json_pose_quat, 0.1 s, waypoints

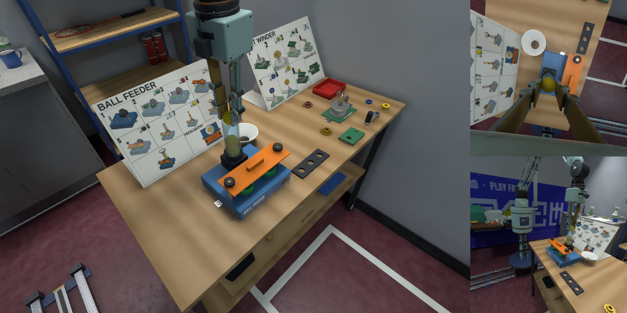R 856 161 255, 0 0 -100, 7 -100 0, 38. Base. Camera 525 -275 626, 44 57 -70, 74 -67 -8
{"arm": {"position": [0.856, 0.161, 0.255], "rotation": [0.001, -0.999, -0.037, -0.001], "gripper": 0.038}, "base": [0.000, 0.000, 0.000]}

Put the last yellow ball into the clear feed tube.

{"arm": {"position": [0.856, 0.161, 0.256], "gripper": 0.078}}
